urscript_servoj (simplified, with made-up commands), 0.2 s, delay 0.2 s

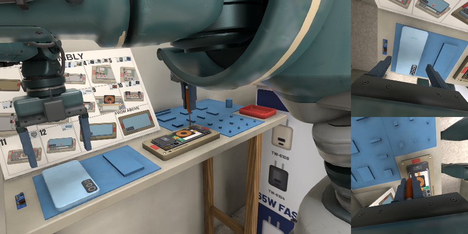R joints 80 20 -82 107 -98 98 -5, 388 -23 89, 0 -1 -100, -100 -1 0, 15. L joints 86 79 -92 122 -94 86 43, 362 341 74, 0 0 -100, 1 -100 0, 92. Torso joints 379. Base. Camera -116 395 271, 77 -56 -31, -60 -80 -6
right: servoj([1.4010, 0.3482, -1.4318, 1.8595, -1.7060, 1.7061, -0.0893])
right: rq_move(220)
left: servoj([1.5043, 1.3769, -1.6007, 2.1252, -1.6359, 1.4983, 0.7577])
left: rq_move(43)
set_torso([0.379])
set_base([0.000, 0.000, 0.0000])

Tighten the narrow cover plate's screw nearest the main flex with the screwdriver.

right: servoj([1.3959, 0.3482, -1.4370, 1.8587, -1.7130, 1.7004, -0.0906])
right: rq_move(255)
